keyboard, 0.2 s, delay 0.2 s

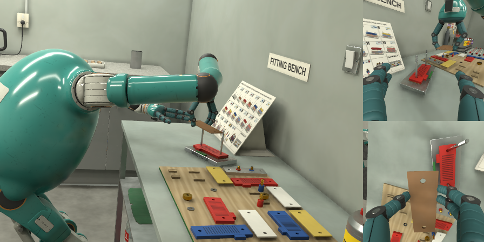R 122 419 1710, 0 100 -2, 84 1 54, 51, tips 0 -35 146, 12 34 146, -12 33 147. L 33 454 1878, 84 9 -54, -54 0 -84, 126, tips 0 75 145, 12 -74 147, -12 -74 147. Base. Camera 583, 3 24 97, 99 -11 0

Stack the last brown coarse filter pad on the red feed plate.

R> d10 f1 w27 q2 x15
